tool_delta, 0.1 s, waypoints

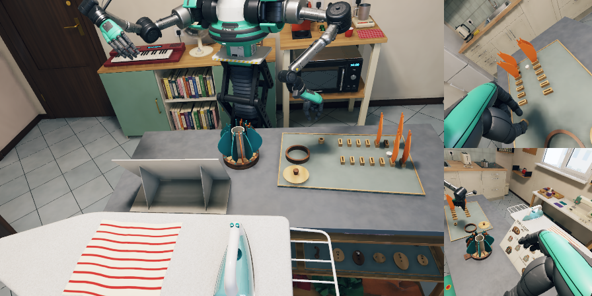R -422 426 1204, 39 90 19, 45 -1 -89, 96, tips 15 -12 123, 21 106 124, 4 106 125, -13 107 122, -28 104 102. L 289 766 1069, 1 100 -2, -100 1 2, 3, tips 15 -34 125, 16 -60 125, 7 -44 74, -10 -40 66, -21 -39 60. Base. Camera 1764, -8 63 77, 99 13 0

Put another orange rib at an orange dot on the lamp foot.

R500500499500499501500t500500500i500500500m500500500r500500500 L488400500501500501501t500500500i500500500m500500500r501501499l501501500 B500500500
